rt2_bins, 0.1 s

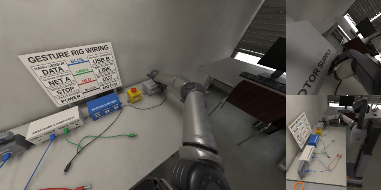R 558 -486 50, 6 0 -100, -7 -100 0, 7, tips 8 25 104, 16 44 105, 4 46 105, -8 36 46. Base. Camera 118 -44 558, 63 -37 -69, -51 -86 0

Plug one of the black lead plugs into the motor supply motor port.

0 129 128 129 128 128 128 255 128 128 128 128 128 128 128 128 128 128 128 128 128 128 128
